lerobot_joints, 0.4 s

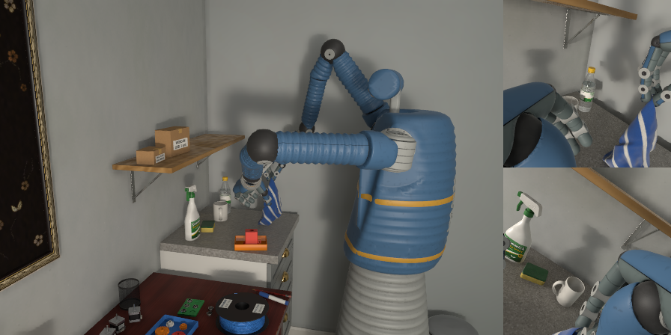R joints 149 -9 -18 135 -35 35 35, 589 -343 1134, 12 -1 -99, 99 0 12, 0, tips 27 67 196, 38 90 200, 7 85 198, -22 84 193. L joints 97 31 63 106 -109 -12 73, 593 -111 1075, -30 -58 -76, -86 50 -4, 72, tips 26 -26 198, 37 -124 199, 7 -124 200, -22 -125 194. Torso joints 408. Camera 128 1709 1637, 26 -94 -21, -96 -27 0
{"right_j1.pos": 149.0, "right_j2.pos": -9.5, "right_j3.pos": -18.1, "right_j4.pos": 135.3, "right_j5.pos": -35.4, "right_j6.pos": 35.0, "right_j7.pos": 34.5, "right_grip.pos": 0, "right_thumb_x.pos": 27.3, "right_thumb_y.pos": 67.3, "right_thumb_z.pos": 195.5, "right_index_x.pos": 37.6, "right_index_y.pos": 89.7, "right_index_z.pos": 199.8, "right_middle_x.pos": 7.4, "right_middle_y.pos": 85.4, "right_middle_z.pos": 197.8, "right_ring_x.pos": -22.0, "right_ring_y.pos": 83.9, "right_ring_z.pos": 193.5, "left_j1.pos": 97.2, "left_j2.pos": 30.8, "left_j3.pos": 62.8, "left_j4.pos": 106.3, "left_j5.pos": -108.9, "left_j6.pos": -11.6, "left_j7.pos": 73.2, "left_grip.pos": 47, "left_thumb_x.pos": 26.5, "left_thumb_y.pos": -26.0, "left_thumb_z.pos": 197.9, "left_index_x.pos": 36.6, "left_index_y.pos": -124.0, "left_index_z.pos": 199.4, "left_middle_x.pos": 7.4, "left_middle_y.pos": -123.6, "left_middle_z.pos": 199.5, "left_ring_x.pos": -22.1, "left_ring_y.pos": -124.7, "left_ring_z.pos": 193.8, "t1.pos": 408.3}

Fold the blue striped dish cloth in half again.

{"right_j1.pos": 155.8, "right_j2.pos": -9.2, "right_j3.pos": -17.7, "right_j4.pos": 135.5, "right_j5.pos": -37.5, "right_j6.pos": 32.9, "right_j7.pos": 36.1, "right_grip.pos": 0, "right_thumb_x.pos": 29.4, "right_thumb_y.pos": 85.5, "right_thumb_z.pos": 188.4, "right_index_x.pos": 35.9, "right_index_y.pos": 74.5, "right_index_z.pos": 194.8, "right_middle_x.pos": 7.9, "right_middle_y.pos": 82.2, "right_middle_z.pos": 196.5, "right_ring_x.pos": -22.1, "right_ring_y.pos": 83.8, "right_ring_z.pos": 193.5, "left_j1.pos": 98.6, "left_j2.pos": 29.0, "left_j3.pos": 54.9, "left_j4.pos": 103.1, "left_j5.pos": -99.8, "left_j6.pos": 4.1, "left_j7.pos": 73.3, "left_grip.pos": 47, "left_thumb_x.pos": 26.6, "left_thumb_y.pos": -26.2, "left_thumb_z.pos": 197.8, "left_index_x.pos": 36.5, "left_index_y.pos": -124.1, "left_index_z.pos": 199.3, "left_middle_x.pos": 7.4, "left_middle_y.pos": -123.6, "left_middle_z.pos": 199.5, "left_ring_x.pos": -22.0, "left_ring_y.pos": -124.8, "left_ring_z.pos": 193.8, "t1.pos": 408.5}
